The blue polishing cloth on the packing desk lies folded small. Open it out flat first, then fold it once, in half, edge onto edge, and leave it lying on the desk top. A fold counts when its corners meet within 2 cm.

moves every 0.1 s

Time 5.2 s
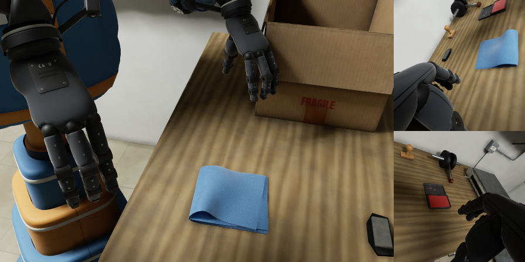C538 R466581342500600500552500415096t517487622i529606624m506607625r482607621e380521333 L526606431500600500448500585096t517513622i529394624m506393625r482393621e493591518

R498499500 L499498500
hold
L499497497499500499500
L501495493497501498500
L503492487495502496500e506499496
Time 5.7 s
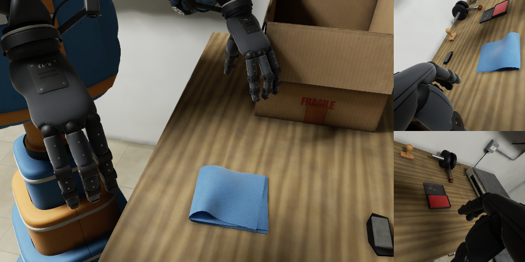C538 R466581342500600500552500415096t517487622i529606624m506607625r482607621e380521333 L527605428502600497449503586096t517513622i529394624m506393625r482393621e493591517

L504489482493502495500e509498495
L505486478491503494500e511499493
R499499501 L506482474489504493500e512499491
L506478469488504491500e514498490
L505474466486505490500e516497489
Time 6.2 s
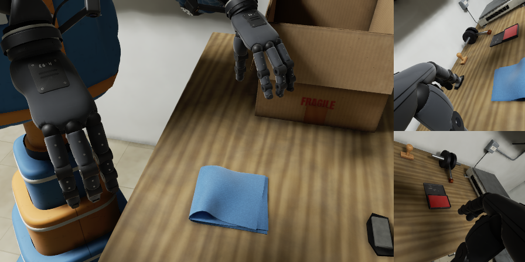C538 R466581342500600500552500415096t517487622i529606624m506607625r482607621e380521333 L531596413515596478457527586096t517513622i529394623m506393625r482393621e499590513

L504471464484506490500e517496488
L502466463483507489500e518495487
L498461462482509487500e519493486
L495458462481510486500e519492486
L491456464480511486500e520490486
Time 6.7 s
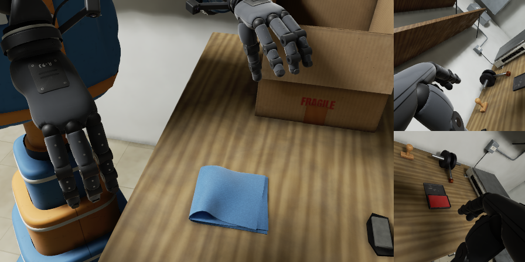C538 R466581342500600500552500415096t517487622i529606624m506607625r482607621e380521333 L532575390529578445480561576096t517513622i529394623m506393625r482393621e510587506

L485454466480513486500e520489486
L481453470480514485500e520487486
L476453474480516485500e520484487
L471455479480517484500e520483488
L467458485481518484500e520481489
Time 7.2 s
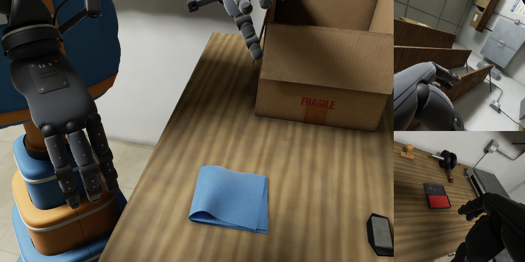C538 R466581342500600500552500415096t517487622i529606624m506607625r482607621e380521333 L519550374525543413521585548096t517513622i529394623m506393625r482393621e521579499

L464462490483520483500e519480490
L463466496484520482500e517479490
L462472502485520481500e516478492
L461480507487521480500e515477494
L462488511489522480500e514475495
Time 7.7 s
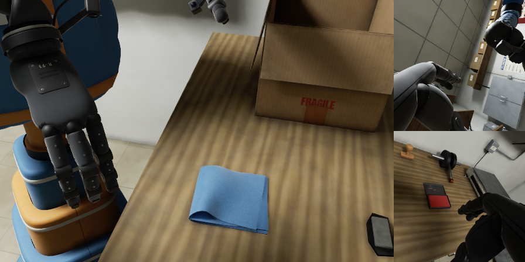C538 R466581342500600500552500415096t517487622i529606624m506607625r482607621e380521333 L498534374498512401563578508096t517513622i529394623m506393625r482393621e530567495

L464496516492522479500e512476496
L468504519494521477500e510478498
L473512521496520476500e508479498
L479518523498519476500
L485523524501518477500
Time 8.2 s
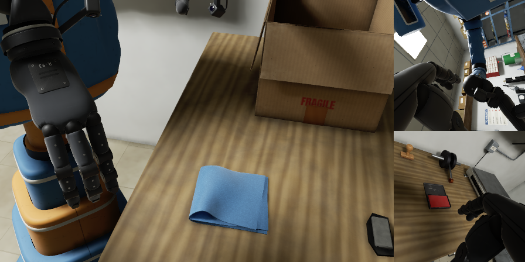C538 R466581342500600500552500415096t517487622i529606624m506607625r482607621e380521333 L483540385465513407586543474096t517513622i529394623m506393625r482393621e535555495

L491526524504517477500
L498527524505515478500
L503527524506513480500
L506526524507512482500e502486503
L509523523508510483500e502486503
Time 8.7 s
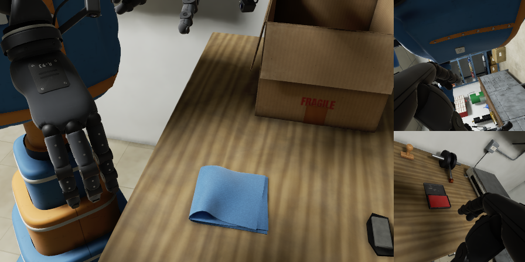C538 R466581342500600500552500415096t517487622i529606624m506607625r482607621e380521333 L484557399452538421588513454096t517513622i529394623m506393625r482393621e537546497

L510520521508508485500e501490503
L510517518507506488500e500494502
L510514516506505490500e500495502
L508511513505504491500e500497501
L506507510504503493500e501496499
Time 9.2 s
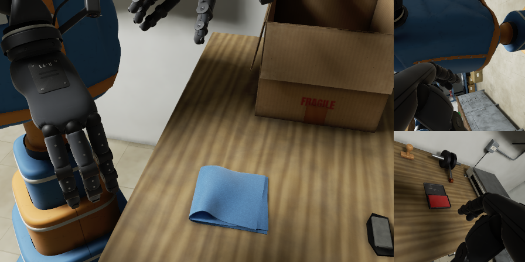C538 R466581342500600500552500415096t517487622i529606624m506607625r482607621e380521333 L490566408454556431584501446096t517513622i529394623m506393625r482393621e537541500

L504504507503502496500e501497499
L501501503e500502499
Le500502498
hold
hold
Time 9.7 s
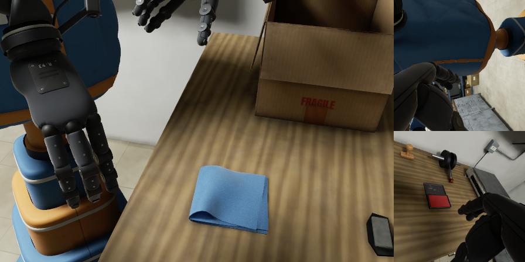C538 R466581342500600500552500415096t517487622i529606624m506607625r482607621e380521333 L491567409455558433583500445096t517513622i529394623m506393625r482393621e537540500

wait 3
L497498501
L497497501
hold
hold
L498499501
hold
Lr501513502
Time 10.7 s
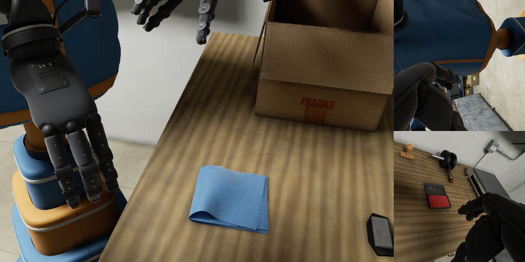C538 R466581342500600500552500415096t517487622i529606624m506607625r482607621e380521333 L491567409455558433583500445096t517513622i529394623m506393625r482393621e537540500

Lr504545493
Lr505561469
Lr503549451
Lr501523455
Lr500505475
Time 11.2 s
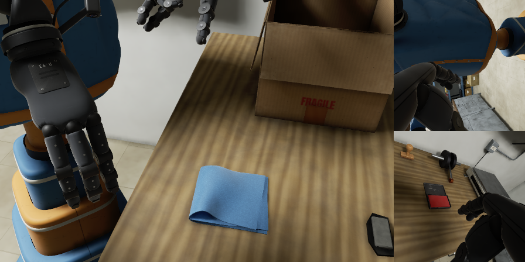C538 R466581342500600500552500415096t517487622i529606624m506607625r482607621e380521333 L491567409455558433583500445096t517513622i529394623m506393625r487459577e537540500

hold
Lr500500497
hold
Rr501487501 Lr500500499
Rr503461495
Rr505440469
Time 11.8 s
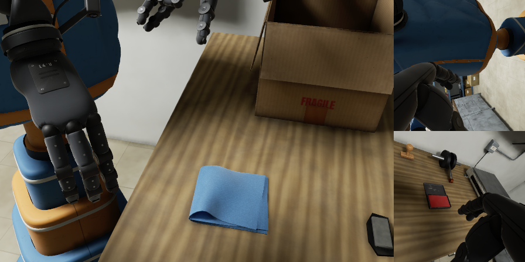C538 R466581342500600500552500415096t517487622i529606624m506607625r484590622e380521333 L491567409455558433583500445096t517513622i529394623m506393625r487460567e537540500

Rr504449452
Rr501474453
hold
Rr500500491
Rt500501500i500499500m500499500r500500497
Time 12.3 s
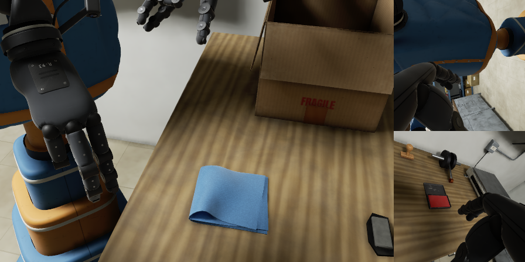C538 R466581342500600500552500415096t517487622i529606624m506607625r487540568e380521333 L491567409455558433583500445096t517513622i529394623m506393625r487460567e537540500

R507505505500495500500t500506502i499494501m500493500
R518515512500488500500t500512502i499489501m500488500
R525521516500484500500t500514502i499486501m500488500
R526521517500483499500t500511500i499488500m500488500
R525521517500483499500t500509499i499489500m500488500
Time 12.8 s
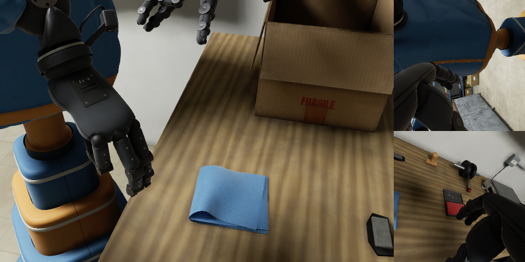C538 R476589348499600500569500428074t517502624i528590625m506593625r487540567e387526335 L491567409455558433583500445096t517513622i529394623m506393625r487460567e537540500

R525521517500483499500t500508499i500496500m500494500
R526521517500483499500t500505500i500496500m500495500
R526521517500483499500i500499500m500499500
R525521517500483499500t500508500i500495500m500495500r500500499
R525520517500483499500t500502500i500498500m500498500r500501500
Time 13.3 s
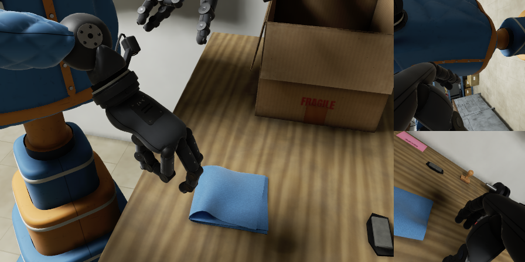C538 R491602357500600500589500454058t517510624i527584625m506585625r487540566e398534341 L491567409455558433583500445096t517513622i529394623m506393625r487460567e537540500

R525520516500483500500t500506500i500497500m500496500r500500499
R525520515500484499500t500498500i500501500m500501500r500500501e517525516
R521517514500486499500m500501500e512530515
R515513511500489499500m500501500e510527514
R508507506500494499500e505516509
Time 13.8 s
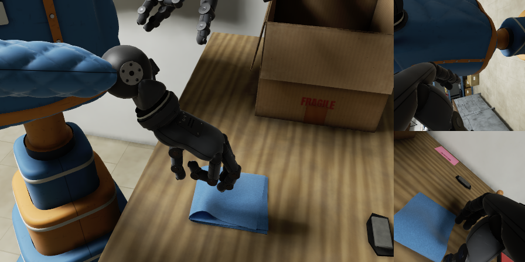C538 R504612365500600500598500481055t517511624i527583625m506583625r487540567e406547349 L491567409455558433583500445096t517513622i529394623m506393625r487460567e537540500

R502502503e504508505
hold
hold
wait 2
R498498500
R496497500
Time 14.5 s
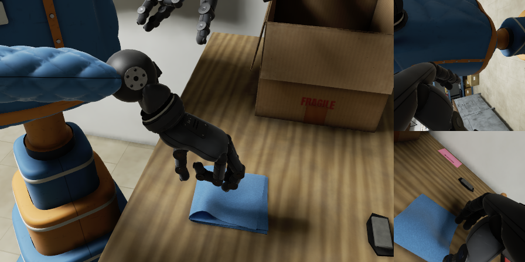C538 R505613366500600500598500482055t517511624i527583625m506583625r487540567e407548350 L491567409455558433583500445096t517513622i529394623m506393625r487460567e537540500

hold
hold
hold
R499515500500499500500e501517506
R500530500e500533512
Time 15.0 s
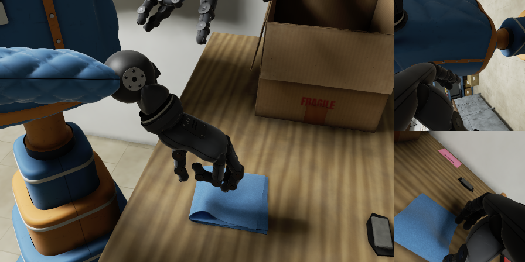C538 R505615365500600500599500483055t517511624i527583625m506583625r487540567e406551350 L491567409455558433583500445096t517513622i529394623m506393625r487460567e537540500

R499534500e500534514
R499529499499500500500e502523513
R499521500e503514510
R499514500
R498507500
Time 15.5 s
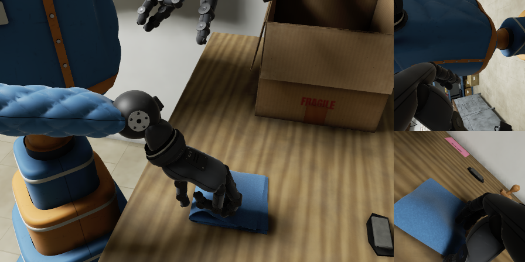C538 R505630365500600500599500483055t517511624i527583625m506583625r487540567e406563355 L491567409455558433583500445096t517513622i529394623m506393625r487460567e537540500

hold
hold
Rt500503500i500497500m500497500
Rt500505500i500495500m500495500
Rm500495500
Rt500504500i500495500m500495500
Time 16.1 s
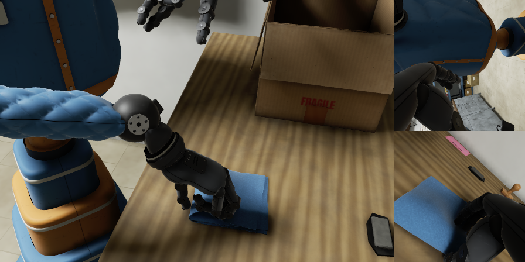C538 R505631365500600500599500483048t517515624i526579625m506579625r487540567e406563356 L491567409455558433583500445096t517513622i529394623m506393625r487460567e537540500

Rt500504500i500495500m500495500
Rt500504500i500495500m500495500
Rt500504500i499495500m500495500
Rt500504500i499494500m500495500
Rt500504500i499494500m500495500
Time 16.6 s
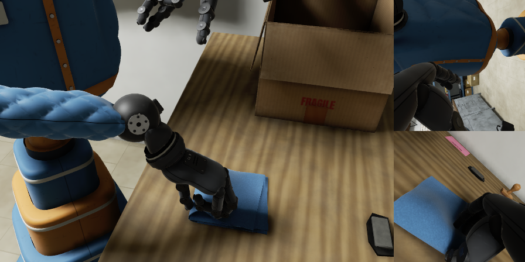C538 R505631365500600500599500483035t517520624i526571625m506571625r487540567e406563356 L491567409455558433583500445096t517513622i529394623m506393625r487460567e537540500

Rt500504500i499494500m500495500
Rt500505500i499494500m500495500
Rt500505500i499494500m500495500
Rt500505500i499494500m500495500
Rt500505500i499494500m500495500
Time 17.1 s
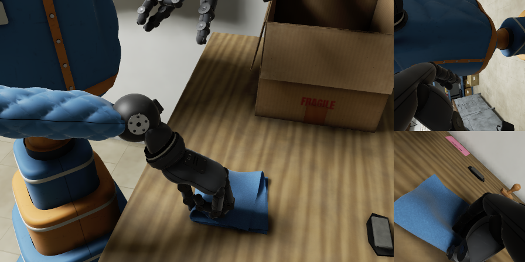C538 R505631365500600500599500483020t517526624i525562625m506564625r487540567e406563356 L491567409455558433583500445096t517513622i529394623m506393625r487460567e537540500

Rt500505500i499493500m500495500
Rt500505500i499493500m500495500
Rt500506500i499492499m500494500
Rt500507500i499492499m500494500
Rt500507499i499492498m500494499
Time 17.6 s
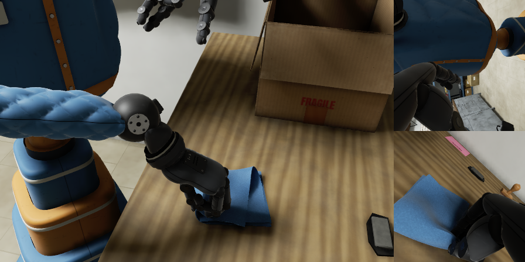C538 R505631365500600500599500483006t517532624i524554626m506555625r487540567e406563356 L491567409455558433583500445096t517513622i529394623m506393625r487460567e537540500

Rt500508499m500494499
Rt500504499m500495500
Ri500498499m500495500
Rt501511497i500494498m500497498r500500499
Rt503523492i499489496m500493495r500500497
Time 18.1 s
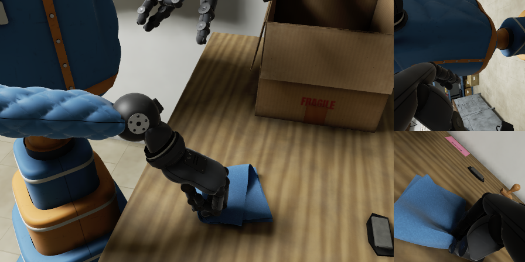C538 R505630365500600500599500483001t516533624i524552625m506550625r487540567e406563356 L491567409455558433583500445096t517513622i529394623m506393625r487460567e537540500

Rt504533486i499483493m500488492
Rt505534484i499482492m500486491r500500497
Rt505534485r500500497
Rr500500497
Rr500500497
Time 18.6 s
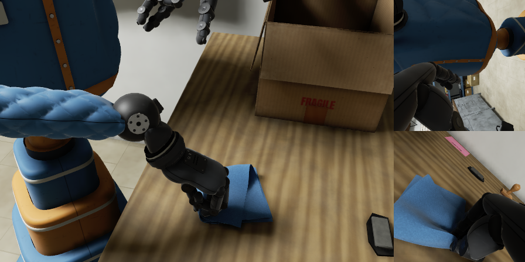C538 R505630365500600500599500483000t516535624i524551625m506550624r487540562e406563356 L491567409455558433583500445096t517513622i529394623m506393625r487460567e537540500

Rr500500497
hold
R498497500r500501497
R499486500
R499473501
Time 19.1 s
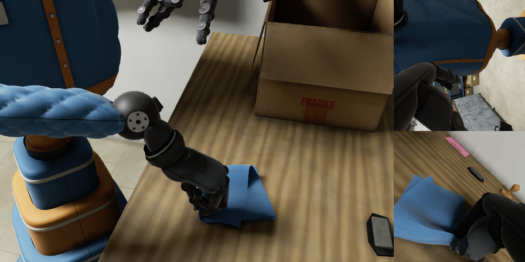C538 R505628365500600500599500483000t516536624i524551625m506551624r487541558e406562355 L491567409455558433583500445096t517513622i529394623m506393625r487460567e537540500

R498467501r500501499
R498466500
R499466500r500501499
R498467500 L499499500
R496468499 L500500499
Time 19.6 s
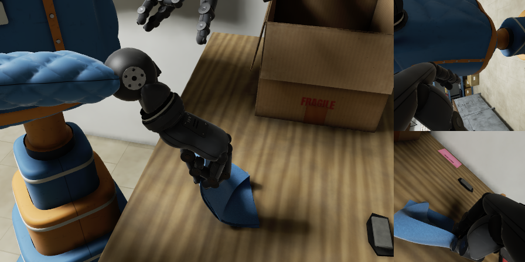C538 R505611365500600500599500483000t516536624i524551625m506551624r486542556e405552350 L491567409455558433583500445096t517513622i529394623m506393625r487460567e537540500

R493468497 L500501499500501499500
R489467493 L501502497500503499500
R485465490 L503503496500504500500
R481465488 L505505494500504500500
R479466487e484486486 L505506494500505500500
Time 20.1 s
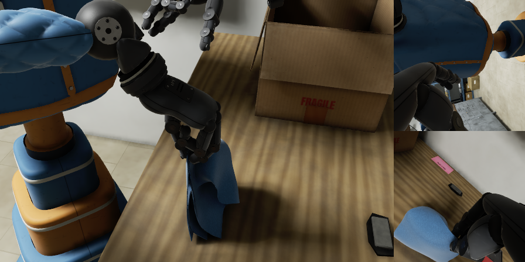C538 R499593360500600500599500483000t516536624i524551625m506551624r486542556e399543342 L493569407452558435580500440096t517513622i529394623m506393625r487460567e537543496

R479466486500499500500e483487487 L505506494500505500500
R480467486 L505506494500504500500
R480466486 L506506494500504500500
R479466486 L506506494500505500500
R479466486 L505505494500505499500
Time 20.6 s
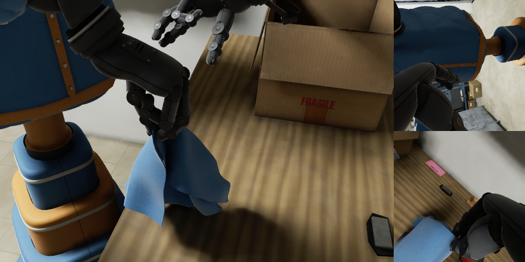C538 R488575352501600499599499484000t516536624i524551625m506551624r486542556e389534336 L497573404445558440574501433096t517513622i529394623m506393625r487460567e538548488

R479467486500499501500 L505505494500505499500
R479467486 L506506494500504500500
R480467487 L506506494500504500500
R482470489 L504505495499504500500
R484475490 L503504496499504500500
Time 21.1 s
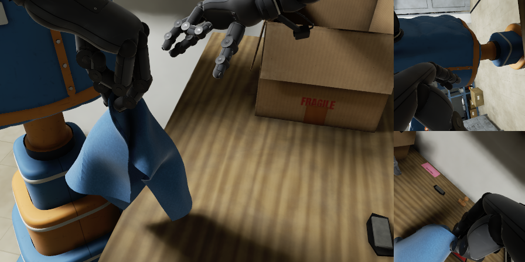C538 R478558345500600499599500485000t516536624i524551625m506551624r486542556e379526332 L501577400440558444568500427096t517513622i529394623m506393625r487460567e538552481

R488481492 L502502497
R491487495 L502501498500501499500
R495492498
hold
L498498500500500500500
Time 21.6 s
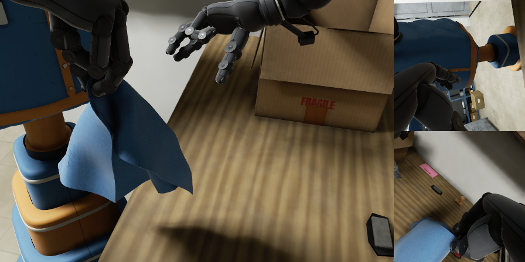C538 R475552342500600499599500485000t516536624i524551625m506551624r486542556e376523331 L502578399439558446566500425096t517513622i529394623m506393625r487460567e538553479

hold
hold
hold
hold
hold
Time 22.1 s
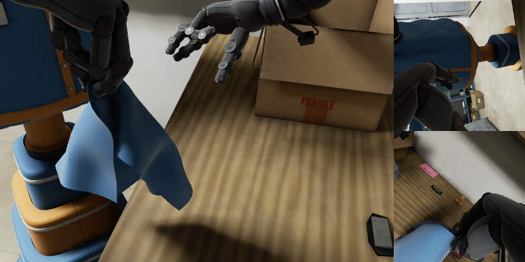C538 R475552342500600499599500485000t516536624i524551625m506551624r486542556e376523331 L502578399439558446566500425096t517513622i529394623m506393625r487460567e538553479

hold
hold
hold
hold
hold
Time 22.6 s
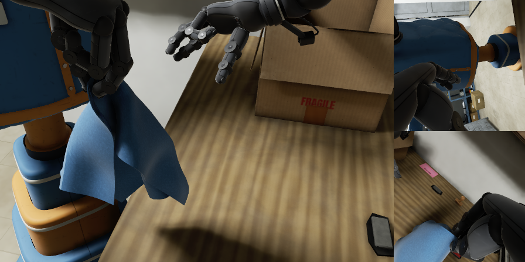C538 R475552342500600499599500485000t516536624i524551625m506551624r486542556e377523331 L502578399439558446566500425096t517513622i529394623m506393625r487460567e538553479

hold
hold
hold
hold
hold
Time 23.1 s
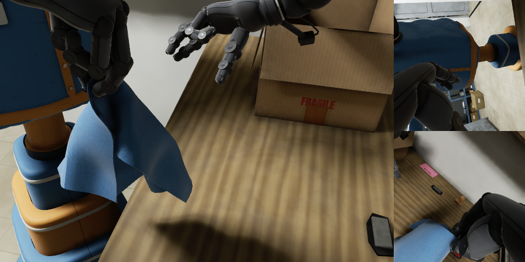C538 R475552342500600499599500485000t516536624i524551625m506551624r486542556e377523331 L502578399439558446566500425096t517513622i529394623m506393625r487460567e538553479

hold
hold
hold
hold
hold
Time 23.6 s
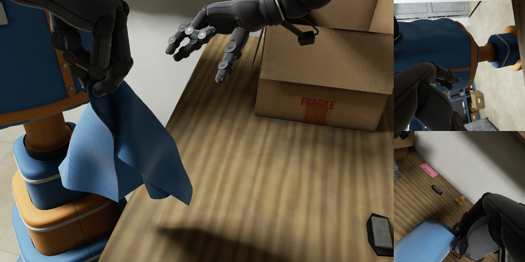C538 R475552342500600499599500485000t516536624i524551625m506551624r486542556e377523331 L502578399439558446566500425096t517513622i529394623m506393625r487460567e538553479

hold
hold
hold
hold
hold
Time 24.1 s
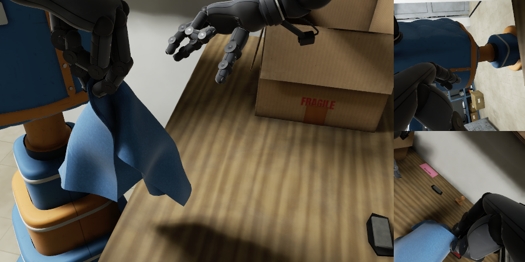C538 R475552342500600499599500485000t516536624i524551625m506551624r486542556e377523331 L502578399439558446566500425096t517513622i529394623m506393625r487460567e538553479

hold
hold
hold
hold
hold
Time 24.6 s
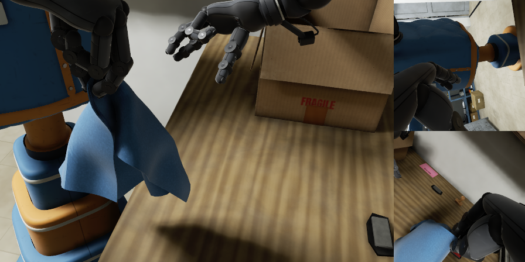C538 R475552342500600499599500485000t516536624i524551625m506551624r486542556e377523331 L502578399439558446566500425096t517513622i529394623m506393625r487460567e538553479

hold
hold
hold
hold
hold
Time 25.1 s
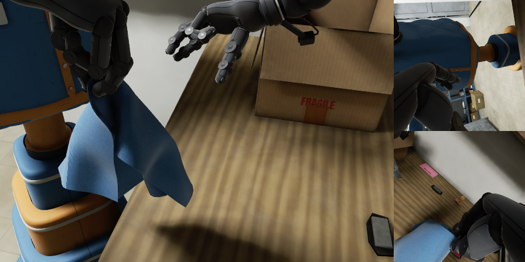C538 R475552342500600499599500485000t516536624i524551625m506551624r486542556e377523331 L502578399439558446566500425096t517513622i529394623m506393625r487460567e538553479

hold
hold
hold
hold
hold
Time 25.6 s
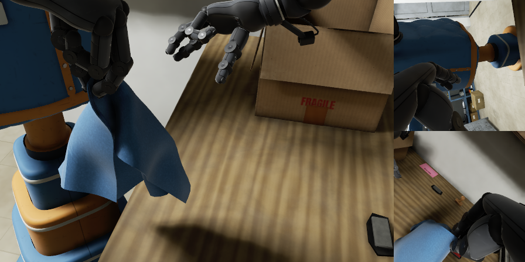C538 R475552342500600499599500485000t516536624i524551625m506551624r486542556e377523331 L502578399439558446566500425096t517513622i529394623m506393625r487460567e538553479

hold
hold
hold
hold
hold
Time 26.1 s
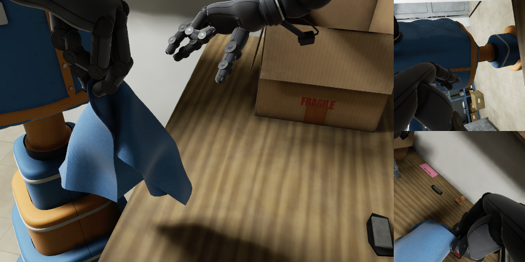C538 R475552342500600499599500485000t516536624i524551625m506551624r486542556e377523331 L502578399439558446566500425096t517513622i529394623m506393625r487460567e538553479

hold
hold
hold
hold
hold
hold
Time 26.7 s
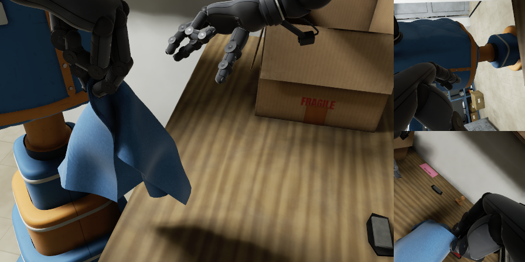C538 R475552342500600499599500485000t516536624i524551625m506551624r486542556e377523331 L502578399439558446566500425096t517513622i529394623m506393625r487460567e538553479

L498500500500499500500t500499500m500501500
L494503498499494500500t500494502i499506501m500506500
L489506496499488501500t500489502i499511501m500512500
L486507496498485501500t500486502i499511501m500512500
L486507496498485501500t500489500i499511500m500512500
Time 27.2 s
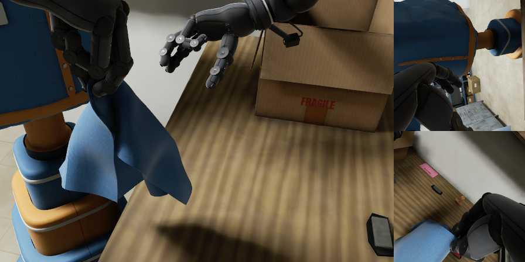C538 R475552342500600499599500485000t516536624i524551625m506551624r486542556e377523331 L498581397449556434579499438079t517500624i528406625m506405625r487460567e538553485

L487508495498485501500t500492499i500505500m500505500
L487508495498485501500t500498499i500504500m500505500
L486508495498485501500t500498500m500502500
L486508494498484500500t500493500i500505500m500505500r500500498
L486508494498484500500t500498500i500500499m500501500r500500499
